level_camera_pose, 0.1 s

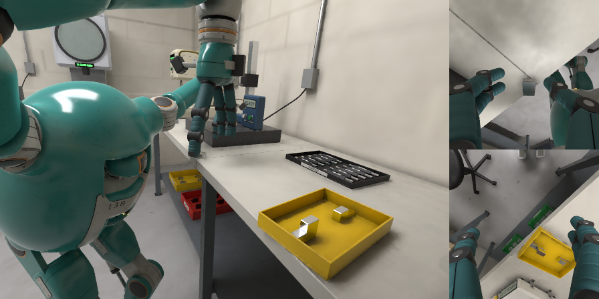R -14 88 372, 0 100 0, 33 0 94, 126, tips 0 -75 146, 12 74 147, -12 74 147. L -7 179 812, -9 100 4, -40 1 -92, 56, tips 0 37 146, 12 -36 147, -12 -36 147. Camera 1165, 2 29 96, 100 -5 0
R496522343500600500533500594126t500500500i500500500m500500500 L498545453491600504460501408056t500500500i500500500m500500500

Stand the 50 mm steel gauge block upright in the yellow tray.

L487550455476597510462500408079t500512499i500488499m500488499
